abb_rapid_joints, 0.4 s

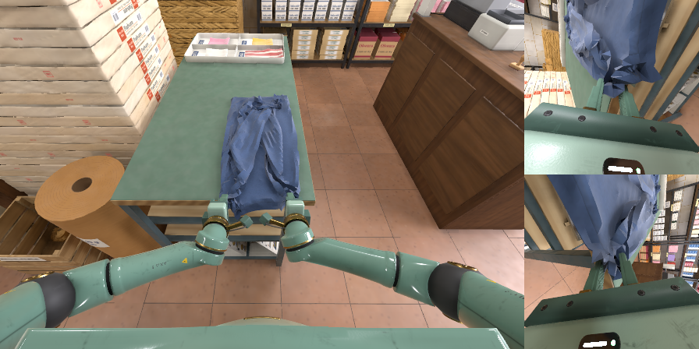R joints 31 23 -78 91 -10 -77 24, 482 -91 837, 87 -1 -49, 49 0 87, 27. L joints 28 29 -75 95 -13 -73 22, 476 122 837, 88 -1 -48, -48 0 -88, 27. Torso joints 412. Base. Head 0 52. Camera 118 0 1442, 62 0 -79, 0 -100 0
T_ROB_R: MoveAbsJ [30.8,23.3,-77.7,91.0,-10.2,-76.8,23.7], vmax, fine, tool0;
T_ROB_R: g_MoveTo 26.7;
T_ROB_L: MoveAbsJ [27.7,28.5,-74.6,94.8,-13.2,-72.8,21.9], vmax, fine, tool0;
T_ROB_L: g_MoveTo 26.5;
Set_torso [412.1];
Set_base [0.0,0.0,0.0];
Set_head [0.0,51.9];

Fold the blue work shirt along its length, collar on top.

T_ROB_R: MoveAbsJ [31.4,23.6,-77.1,91.9,-8.9,-77.1,22.4], vmax, fine, tool0;
T_ROB_R: g_MoveTo 15.4;
T_ROB_L: MoveAbsJ [28.3,28.8,-74.0,95.8,-11.7,-73.1,20.6], vmax, fine, tool0;
T_ROB_L: g_MoveTo 14.4;
Set_base [0.0,0.1,0.0];
Set_head [0.1,51.9];
